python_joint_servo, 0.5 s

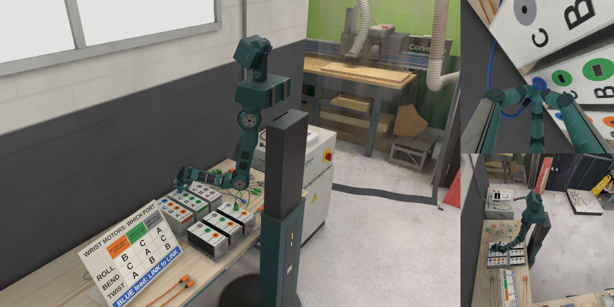R joints -34 2 102 -58 -87 -78, 479 101 148, 50 -4 -86, -37 89 -25, 6, tips 0 -17 151, -1 -1 148, -14 8 152. Torso joints 826. Base. Camera -778 1187 1252, 56 -68 -48, -78 -63 -2
arm.servo_j([-0.591, 0.033, 1.780, -1.014, -1.510, -1.362])
arm.gripper.move(0.006)
arm.move_thumb(0.000, -0.017, 0.151)
arm.move_index(-0.001, -0.001, 0.148)
arm.move_middle(-0.014, 0.008, 0.152)
torso.move(0.826)
base.move(0.000, 0.000, 0.000)

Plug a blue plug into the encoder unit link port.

arm.servo_j([-0.586, 0.040, 1.760, -1.013, -1.499, -1.354])
arm.gripper.move(0.000)
arm.move_thumb(-0.002, 0.005, 0.139)
arm.move_index(-0.004, -0.003, 0.146)
arm.move_middle(0.009, -0.016, 0.131)
